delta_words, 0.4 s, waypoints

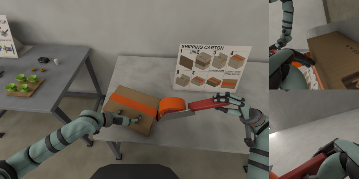R 288 342 230, -87 21 45, -20 -98 8, 22, tips 11 16 105, 17 50 104, 2 53 105. L -24 507 267, 36 56 74, -92 7 39, 81, tips 11 8 102, 17 -83 106, 3 -90 105. Base. Head 0 45. Camera 620, 0 76 64, 100 0 0

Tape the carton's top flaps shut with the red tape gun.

R left 3 down 18 away 1 tipaway 1 tipleft 4 close 15t513540483i500490497m502486491 L left 2 down 7 away 2 tipleft 1 close 14t506499501i506509502m499500500 B500500500
